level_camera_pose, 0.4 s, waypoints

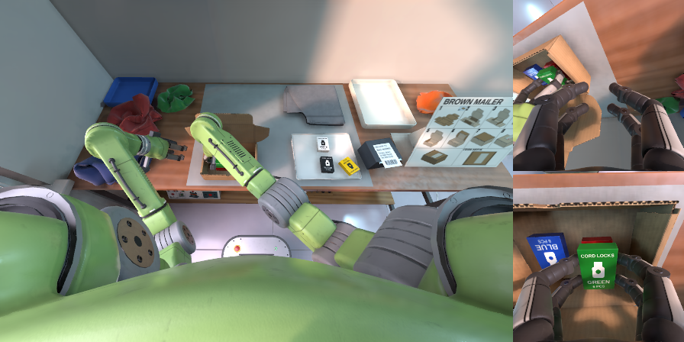R -155 666 386, -3 99 17, -100 -3 0, 46, tips 19 -31 146, 18 31 146, -18 31 146, -18 -31 146. L -305 576 371, 25 86 45, -90 4 43, 29, tips 18 23 147, 18 -23 147, -18 -23 147, -18 22 147. Base. Head 0 64. Camera 725, 0 90 44, 100 0 0
R461667346497599517400497500046t500500500i500500500m500500500r500500500 L424644343525586545410504543029t500500500i500500500m500500500r500500500 B500500500 E500500

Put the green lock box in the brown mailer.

R461671347497598518400497500031t500510498i500485496m500483496r500517496 Li500501500m500501500
